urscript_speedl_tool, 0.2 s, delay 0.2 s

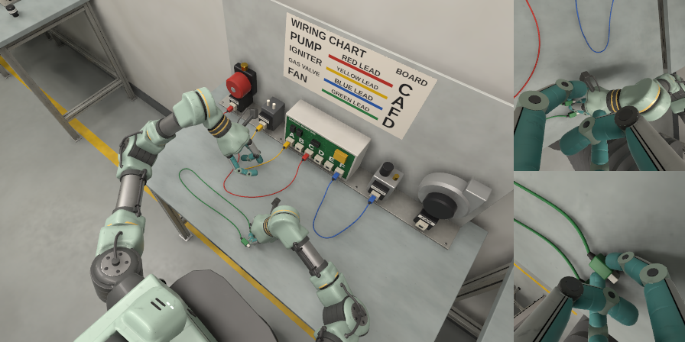R -41 1015 382, -39 89 23, 57 43 -69, 22, tips 0 28 103, 16 7 149, -11 4 148. L -16 749 481, 60 77 -23, 73 -64 -25, 35, tips 0 -29 102, 21 -12 147, -21 -12 147. Base. Camera 1896, -3 85 52, 100 3 0

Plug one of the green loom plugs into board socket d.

speedl(in_tool([0.000, 0.000, 0.000, 0.00, 0.00, 0.00]), a=5) # right
rq_move(242) # right
set_thumb([0.000, 0.000, 0.000]) # right
set_index([0.000, 0.000, 0.000]) # right
set_middle([0.000, 0.000, 0.000]) # right
speedl(in_tool([0.000, 0.000, 0.000, 0.00, 0.00, 0.00]), a=5) # left
rq_move(191) # left
set_thumb([0.000, 0.000, 0.000]) # left
set_index([0.000, 0.000, 0.000]) # left
set_middle([0.000, 0.000, 0.000]) # left
set_base([0.000, 0.000, 0.00])
